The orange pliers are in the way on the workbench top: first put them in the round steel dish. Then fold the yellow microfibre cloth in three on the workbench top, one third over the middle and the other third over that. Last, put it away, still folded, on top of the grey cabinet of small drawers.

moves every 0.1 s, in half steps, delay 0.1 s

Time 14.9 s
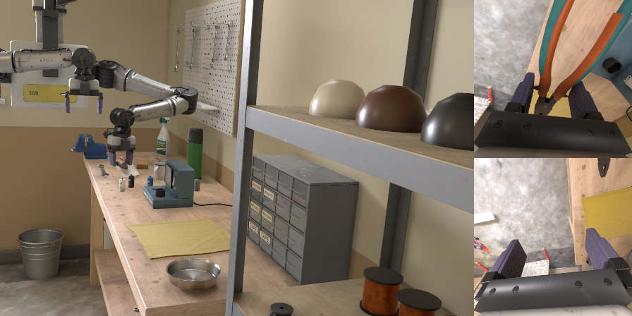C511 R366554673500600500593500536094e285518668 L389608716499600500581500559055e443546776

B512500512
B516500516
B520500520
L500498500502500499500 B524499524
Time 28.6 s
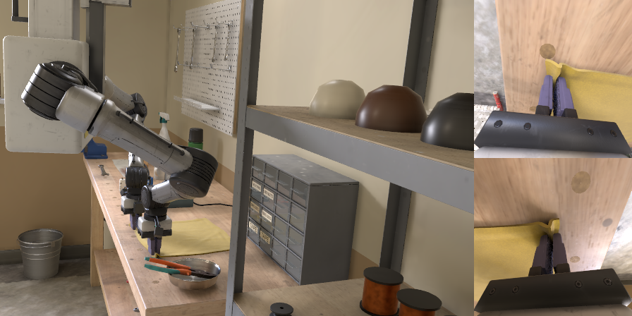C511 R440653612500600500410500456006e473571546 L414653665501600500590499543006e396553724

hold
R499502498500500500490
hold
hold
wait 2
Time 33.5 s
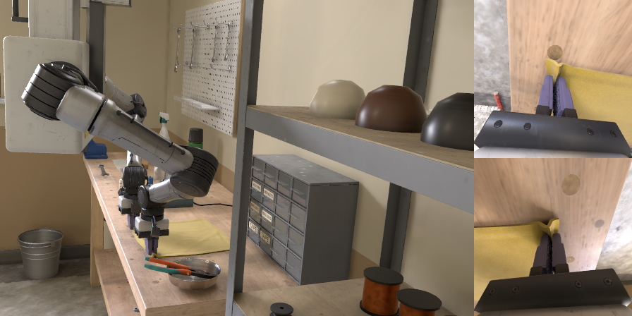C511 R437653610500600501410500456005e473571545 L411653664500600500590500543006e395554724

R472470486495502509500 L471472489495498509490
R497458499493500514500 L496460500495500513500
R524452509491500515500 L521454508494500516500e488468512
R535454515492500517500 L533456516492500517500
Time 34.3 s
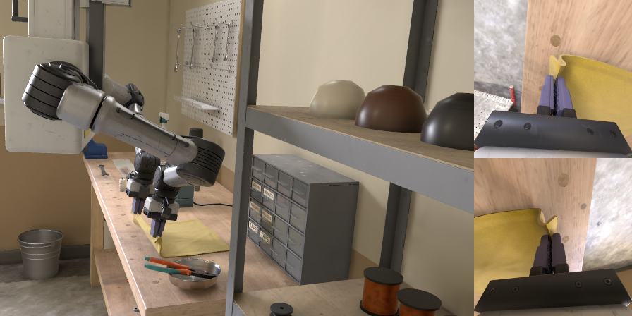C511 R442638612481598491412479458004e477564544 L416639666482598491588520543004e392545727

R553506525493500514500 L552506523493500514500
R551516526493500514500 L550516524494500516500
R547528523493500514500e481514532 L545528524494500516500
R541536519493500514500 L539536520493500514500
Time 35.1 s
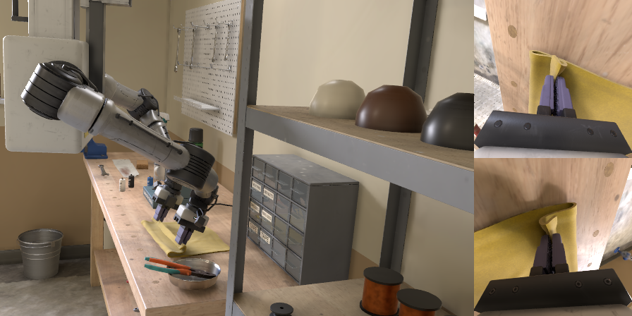C511 R459649620462591482418458461004e469571556 L433649674462591482582542540004e407550722

R505512502
L500504500
hold
hold
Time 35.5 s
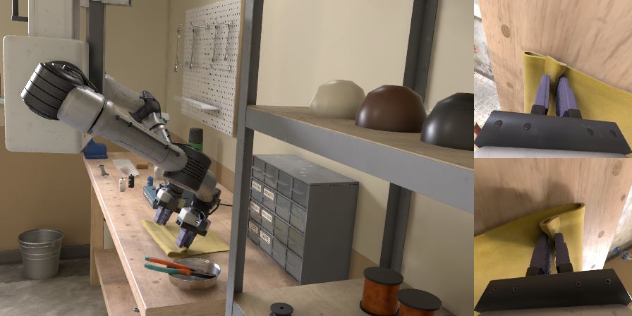C511 R460650621462590482418457461016e468572557 L434651675461590482581543539017e408551721

hold
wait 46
R503500503502500495514 L503500503504500494514
R510500507507500486500 L510500507507500486500
R519498509511500475500 L517498510511500475500
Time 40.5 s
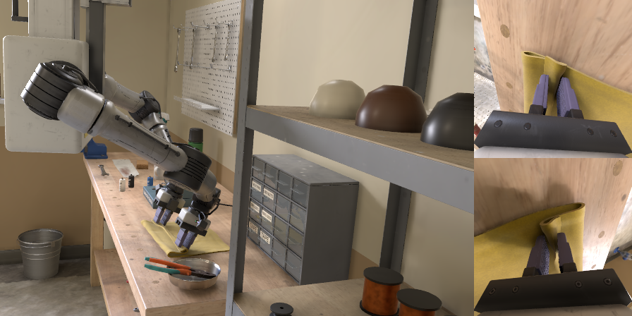C511 R460650621463591482418459461017e468571557 L434651675463591483582541540017e408551721

R527498512515500469500 L527498512514500468500e487482510
R533496516517498464500 L533496516517500464500
R537492519517498464500e518470496 L539492518517500464500
R537484519514500472500 L539484518513500470500
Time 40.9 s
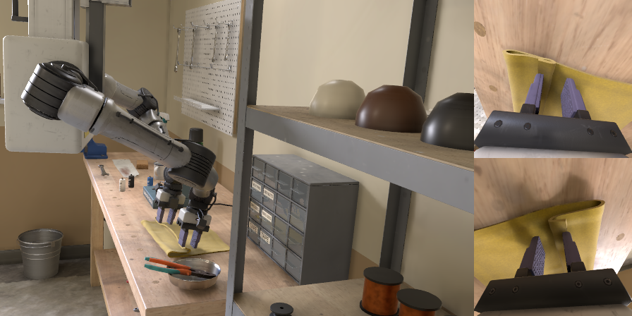C511 R466650624483598492412481457031e471568554 L439650677483598492589519543031e405548723

R539476520511500480500 L539476520510500478500
R547468523506500489500 L547468523506500489500
R556464528504500494500 L559464529502500495500
R567466534 L570466535501500497500
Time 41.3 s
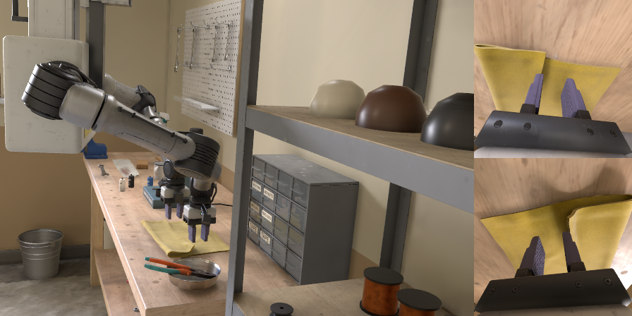C511 R476644628499600500410499456031e474561556 L449644682500600500590501543031e403545724

R570474535 L573474536
R558484527 L560482528
R539490520 L541490519
R519496509 L519496509
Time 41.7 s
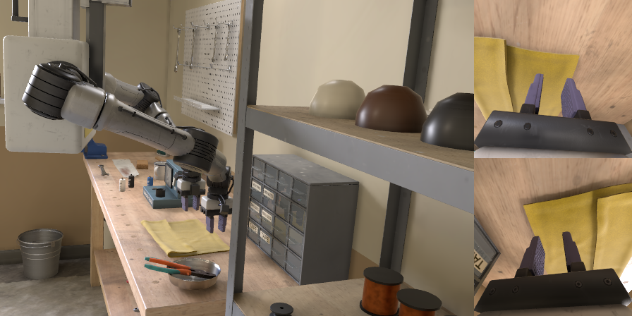C511 R489639635500600500410500456031e471560563 L463639689500600500590500543031e408543723

hold
L500500500
hold
R500502500 L500502500
R503514501 L502514499
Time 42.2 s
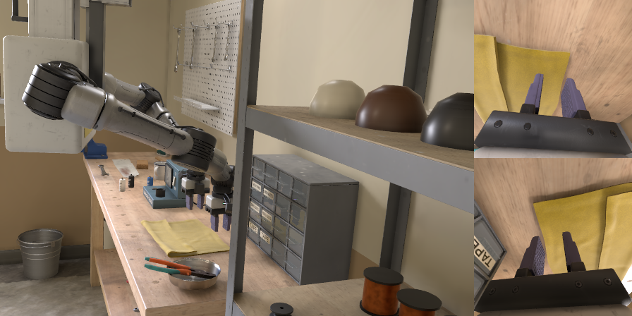C511 R490639636500600500410500456031e471560563 L464639690500600500590500543031e408543723

R504528500 L505528498
R506546499 L508546499e528518485
R508556499500502500500 L511556500e531522482
R506550499 L508548499e523526483
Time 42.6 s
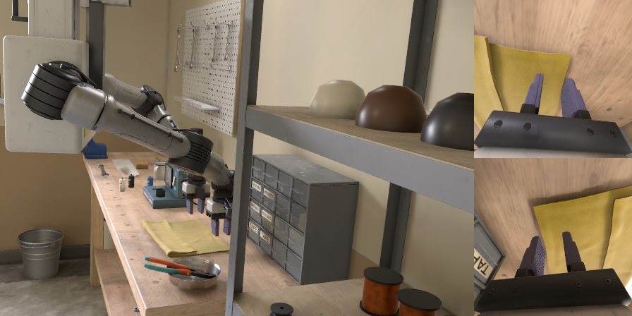C511 R492646635500600500410500457031e466566567 L466646690500600500590500543031e413547720

R504536498 L504536498
R502524499 L503522501
R500514500499500498469 L502514499500500500469
R497506499 L497506499
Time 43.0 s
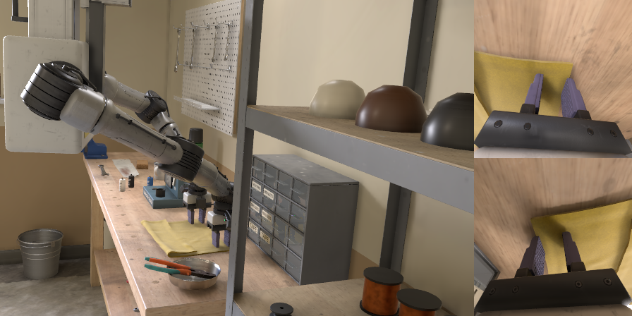C511 R492653635500600500410500457031e462569570 L466653689500600500590500543031e415550718

R495504498 L495504498
R491504495 L489504496
R486506493 L487504495
R488504492 L487504495
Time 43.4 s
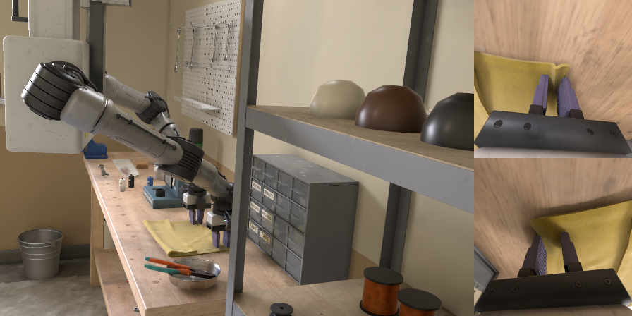C511 R491653635500600500410500457022e463569569 L466653689500600500590500543013e415550718

R490504493 L489504494
R491506495e504496498
L492504497
hold
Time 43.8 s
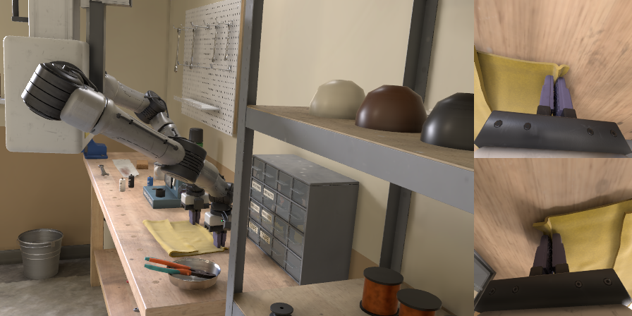C511 R490653635501600500410501457004e464569567 L465653688501600500590499543004e414551719

hold
R491494495500500500500 L489494496502500499500
R488482492501500497500 L485480496503500497500
R484464489503500492500 L482464495503502492500
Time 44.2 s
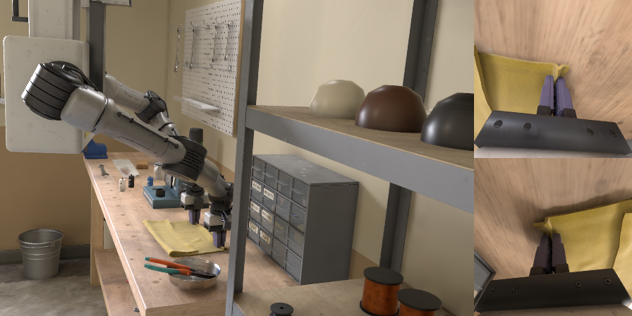C511 R489652634501600500410501457004e467567565 L463652688501600501590499543004e412549720

R483452490507500490500 L483450492506502489500
R476448486506500489500 L475448489506500489500
R469454483506500489500 L467454484506500489500
R461462482506500489500e529462467 L460462483505500487500
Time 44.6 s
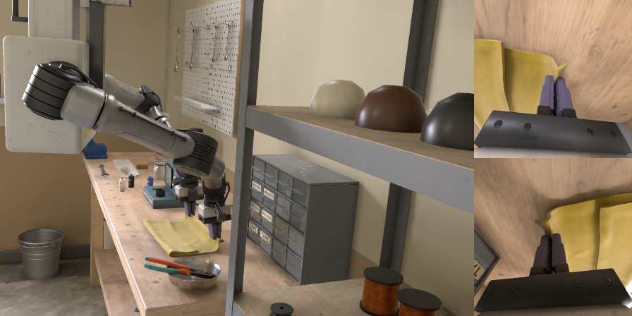C511 R485643632509600504410510457004e475559556 L459642686509600504590490543004e404545724

R458468479505500487500 L456468480507500486500
R455476476505500487500 L454476479508500488500
R452486475505500487500 L450486476506500489500
R450496476505500487500 L447496475505500487500
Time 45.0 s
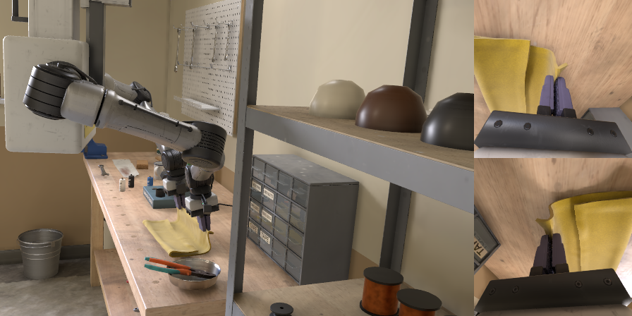C511 R475636627518598509411520458004e479554551 L449636682518598509589480542004e395543726

R448504477506500489500 L448504477507500486500
R450514476508500488500 L450514476507500486500
R455522478507500486500 L453522477507500486500e495516498
R459530481505500487500 L457530482506500489500e499524494
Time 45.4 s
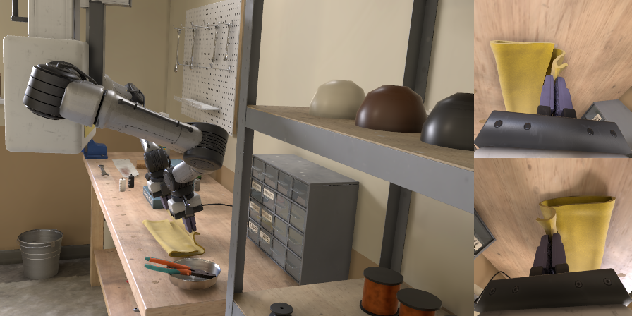C511 R465638622527595514414531459004e479557548 L439638676528595514586469541004e391546727

R462534484505498487500 L465536485506500489500e501530493
R472536486504500489500 L470538487504500489500
R482534488503500492500e487524506 L480534489505500491500
R489528494504500494500 L487528495504500494500
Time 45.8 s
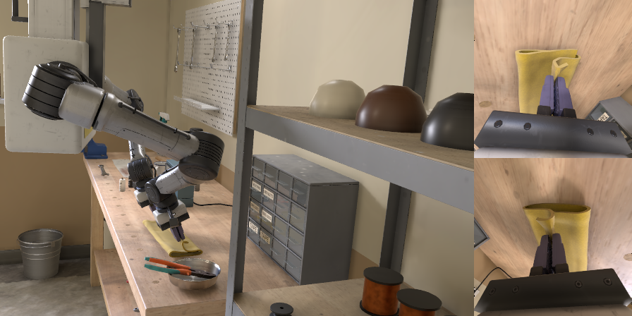C511 R458645619535592517417539461004e476563549 L431645673535592517583461539004e392552725

R492520497502500495513 L492520497503500497513
hold
L500504500
hold
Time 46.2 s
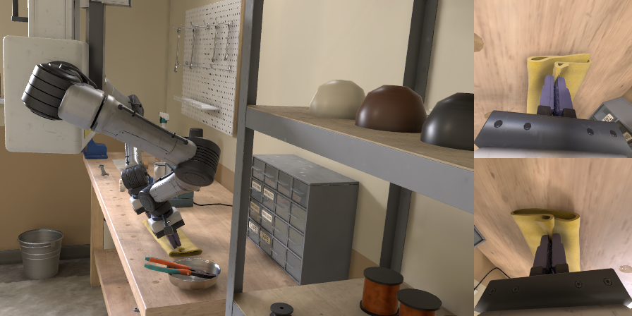C511 R456648618538591518418542461004e475565549 L430648672537591518582458539004e393555724

L500500500
hold
hold
hold
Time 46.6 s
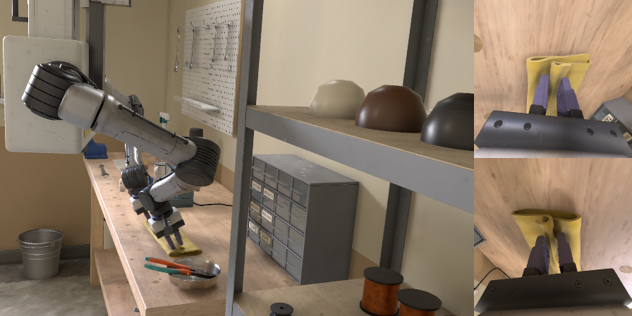C511 R456648618538591518418542461017e475565549 L430648672537591518582458539017e393555724

R495500498497500508514 L495500498494500507514
R487500495491500519500 L489500494490500517500
R477498488485500531500 L477498488485500531500
R469496483481500541500 L469496483480500539500
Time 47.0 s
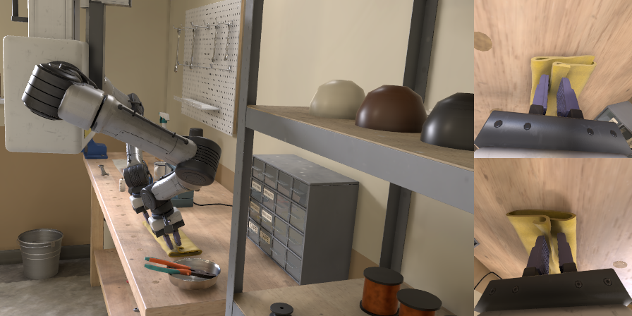C511 R454648617526596512414529459023e476564548 L427648671526596513587471541021e393553725

R459490481481500541500 L461488480480498539500
R457482482484500533500e507488495 L458482479482498534500
R462472484490504522500e507486497 L464474483488494523500
R475466487495514513524 L475468487494486511524
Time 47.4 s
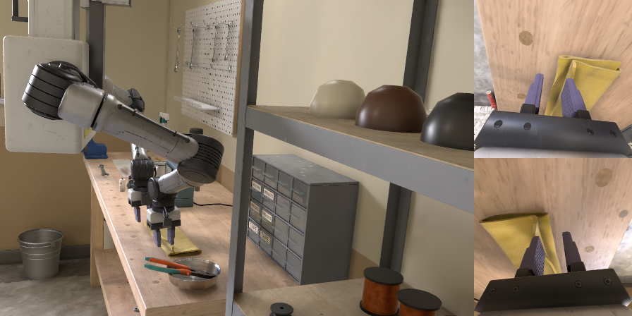C511 R446645614504600502410504457031e477563547 L420645667504600501590496544031e393549726

R491470495498530505500 L491470495498470505500
R506478504499546503500 L506476504499454503500
R517486510500558500500 L519484509500442500500
R525490513500566500500 L525490511500436500500e500496500
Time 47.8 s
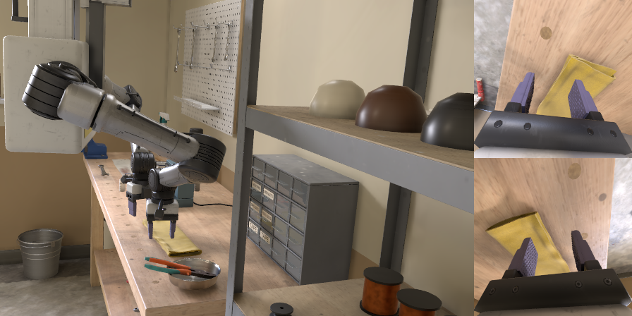C511 R445640613500600500402500482055e478562545 L419640667500600500576500565055e390546727

R525492513500568500500 L527494512500432500500e505492502
R527494512500570500500 L530492513500430500500
R525494513500568500500e496512495 L528492514500432500500
R525494513500568500500e496510500 L525494513500432500500
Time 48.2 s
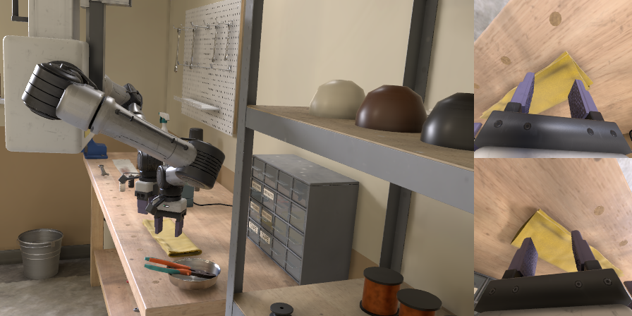C511 R451638616500600500405500531055e477566543 L425638670500600500535500594055e390545727

R526492515500568500500 L527494512500432500500
R527492512500568500500 L527492512500432500500
R525492511500566500500 L525492511500434500500
R523494512499560498500 L522494510500440500500
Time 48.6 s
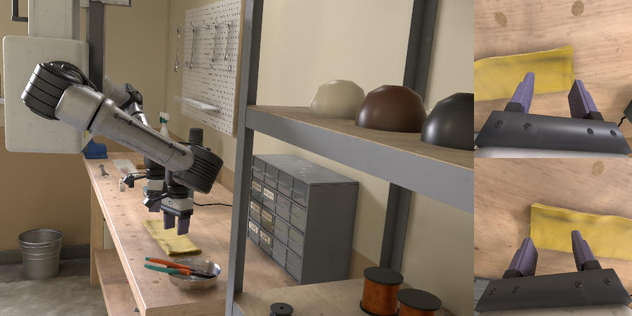C511 R457636619500600500436500577055e475569542 L431636672500600500480500598055e390545727

R517496510499546498500 L518496507500456500500
R511498506500530500500 L513496505500470500500
R505498502500514500500
L501500502500496500500
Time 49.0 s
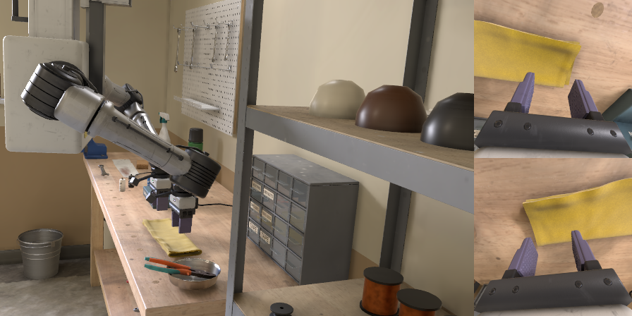C511 R460636620500600500457500590055e474571542 L434635674500600500457500590055e390546727

hold
L500500500
R500502500
R499512498 L500510500
R499524498 L500524500
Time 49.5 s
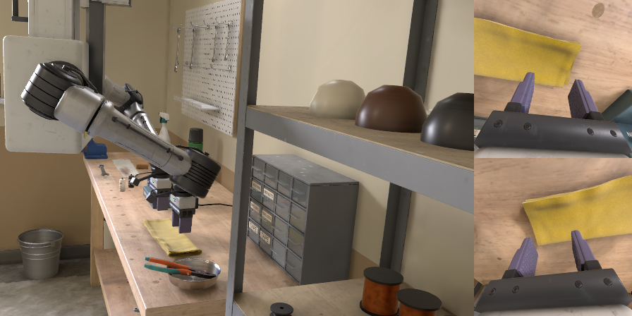C511 R460636620500600500457500590055e474571542 L434635674500600500457500590055e390546727

R500540496502500499500e491514500 L500542500
R500552496502502499500e489518500 L501552502
R502552495 L503552501499502498500
R501546497 L500546500
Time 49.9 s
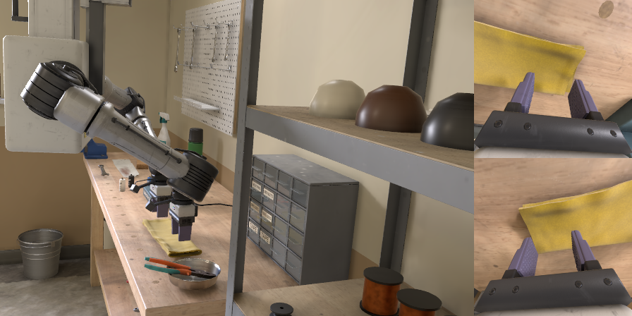C511 R460643620500600500457500590055e472574542 L434643674500600500457500590055e392550725

R500534500 L500534500e516516491
R500524500 L500524500e513508494
R500514500 L501514502
R500510500500500500490 L500510500500500500490
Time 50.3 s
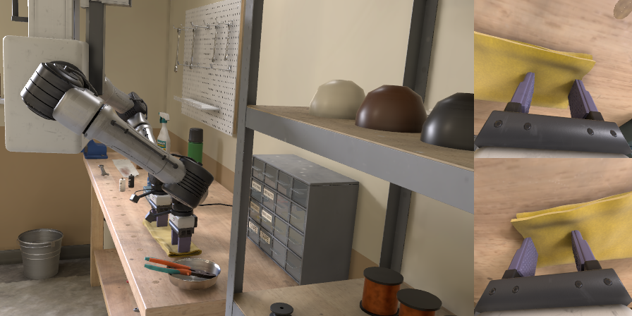C511 R460651619500600500458500591055e470577543 L434651674500600500458500591055e395553724

R497508503500500500490 L501506497500500500490
R496506506500500500490 L504506494500500500490
R494506511 L504504489500500500490
R494506511500500500490 L503504488501500502490
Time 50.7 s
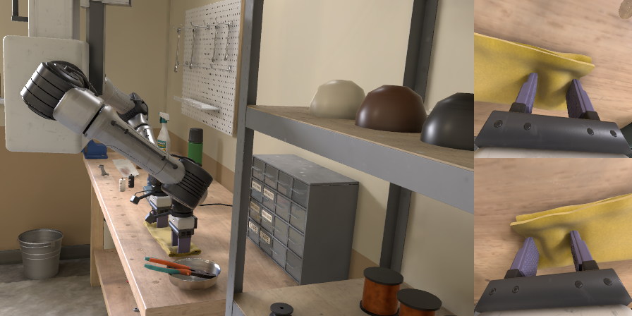C511 R459652620500600501457500590047e469578543 L435652673501600500458501591046e396554723

R492504512500500500490 L504504485500500500490
R491506510500500500490 L504504485500500500490
R491506510500500500490 L505504487500500500490
R492506508500500500490 L503506488500500500490
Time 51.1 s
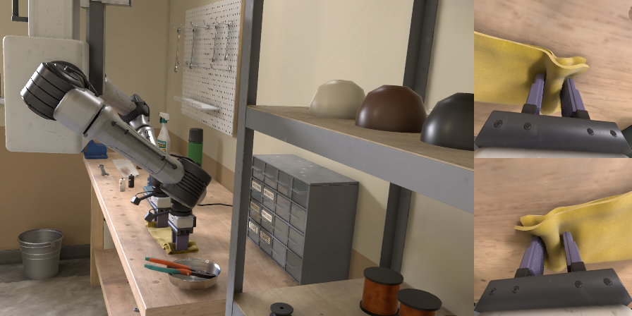C511 R458652623501600501457500590027e468578546 L436652670500600500458500591024e398555722

R493506505501500502490 L501504493500500500490
R497506499501500502490 L498504496500500500490
R497506499500500500490 L498506496500500500491
R497506499498502501491 L499506498500500500492
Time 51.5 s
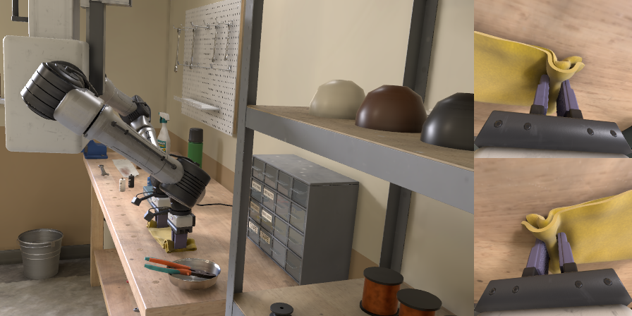C511 R458652624500600501457499590018e468578547 L437652669501600500458500591016e399556722

R498506496498502501491 L497504499500500500492
R498508496500500500492 L497504499500500500493
hold
R498506496
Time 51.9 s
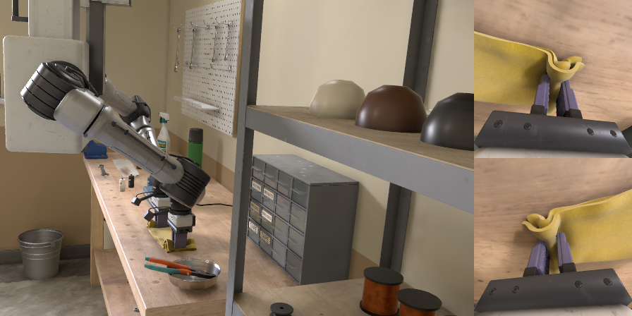C511 R458652624500600501457499590016e467579547 L437652669501600500458500591015e399556722

R498498496 L499496498
R497484497 L498482496
R497460499 L498458496499498503500
R500434500497502499500e523466498 L499432498
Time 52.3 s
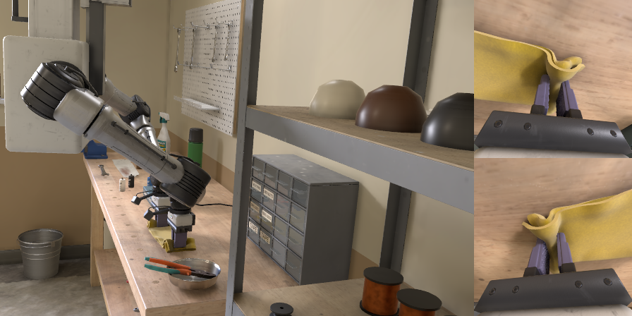C511 R457650624500600501457499590015e468578547 L437650669501600500458500591015e398555722

R503410501e531452497 L505410502500500500500
R505398502501500497500e532448494 L508398503501502497500
R507392501501500497500e531448495 L510392502503502497500
R512390501501502497500e529446496 L512390501503500497500
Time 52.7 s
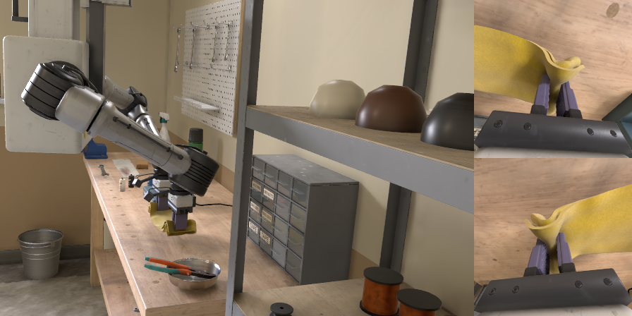C511 R458630624502600501458500591015e476567545 L437630669501600500458500591015e392544727

R517388503500502496500e528442499 L518388505501500497500
R521388504500502496500e524442500 L524388505500502496500
R528392505500502496500e522438501 L531392506502502495500
R537396503500502496500 L539394505503502497500
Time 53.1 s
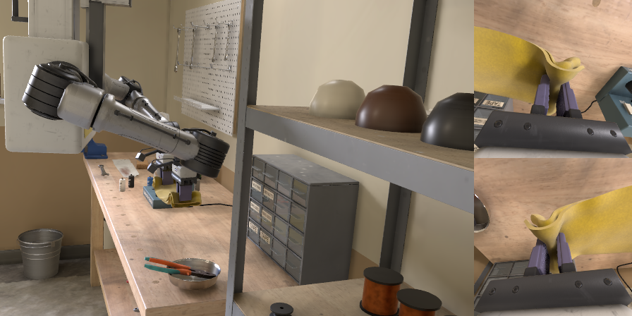C511 R462606625505600502459500591015e481554545 L441606670505600501459501591015e388535729

R547398503502502495500 L550398504503502497500
R555404502502502495500 L558402503502502495500
R567412499502502495500 L570410500502502495500
R575418497502502495500 L580418497502502495500e561480488
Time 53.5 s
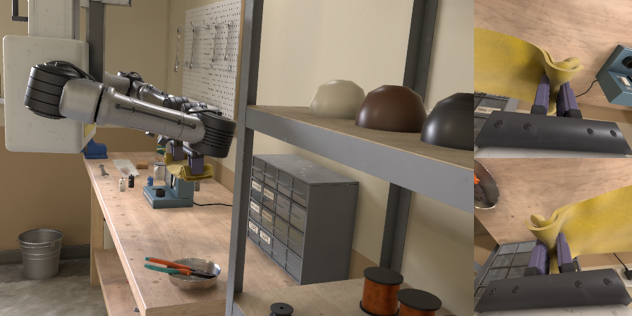C511 R470587626508600503460500592015e484545544 L450587671507600503460500592015e392532729

R584428493502502495500 L589428493504502494500e573476483
R591438488502502495500 L594438491504502494500
R598450485502502495500 L599450487502502495500
R603458481501502493500e507464482 L604458482502502495500
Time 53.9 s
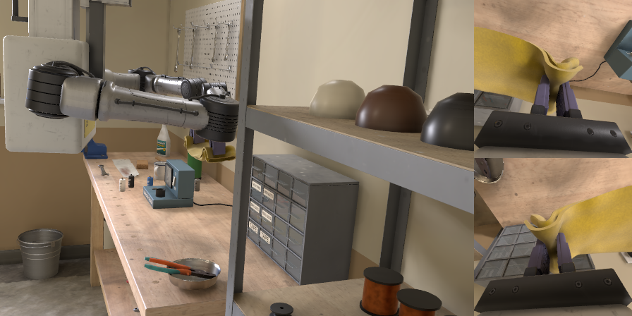C511 R490570624511599505461500592015e487533540 L471570669511599505461500592014e410527724

R604468478501502493500e506466478 L607466479502502495500
R606474473502502495500 L609474474502500495500
R607480470502502495500 L610482471502500495500
R608486467502500495500 L611486468502502495500
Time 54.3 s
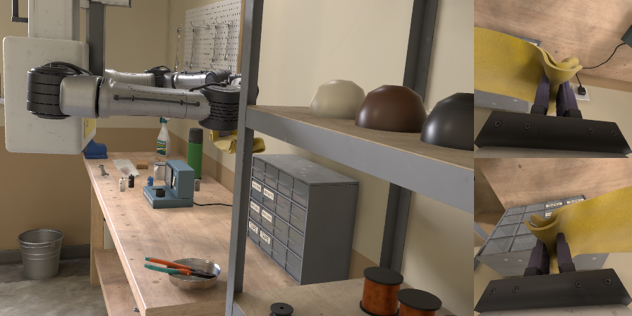C511 R509564620515599506462500593015e488528537 L491564665514599506461500592014e424526717

R607492466502500495500 L610492467502502495500e579492441
R606496464502502495500 L609496465502502495500e576492436
R606498462502502495500e499492503 L608500463502502495500e573492428
R605502460502502495500e498492521 L607502459502502495500
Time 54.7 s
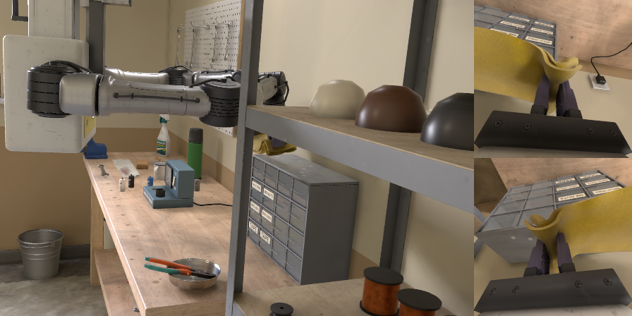C511 R532562612517598507463500593015e488526537 L514562658516598507462500593014e441524704

R600502460 L600502460502500495500
R591502464500502496500 L593502463502500495500
R569506474 L571506473
R545504482 L547506482501502497500
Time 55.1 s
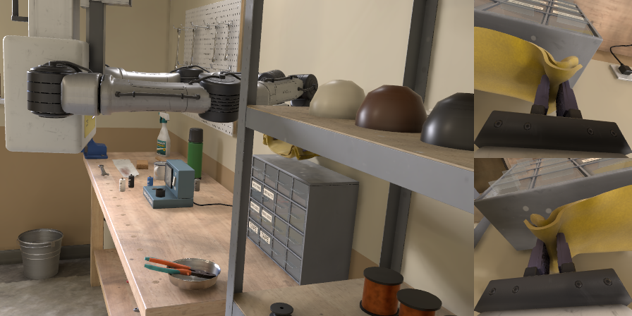C511 R553562604519598508463499593015e486524543 L535562650519598507463500593014e456523687

R523502492 L524504494
L508502499501500497500
R501500502499500498500
hold
